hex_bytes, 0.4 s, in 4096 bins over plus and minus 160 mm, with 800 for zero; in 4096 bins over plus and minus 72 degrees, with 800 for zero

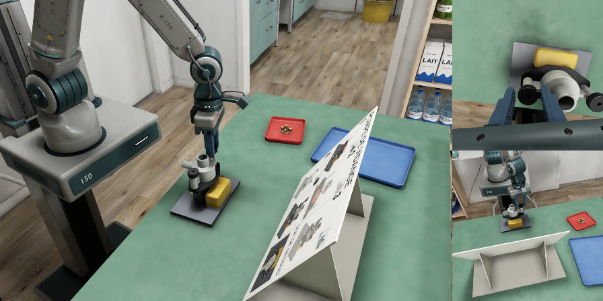R -58 538 759, 0 100 0, -22 0 -98, 35. Camera 674, -3 59 81, 100 4 0

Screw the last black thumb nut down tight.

7FF7FB7FC7FE8017C3ADE
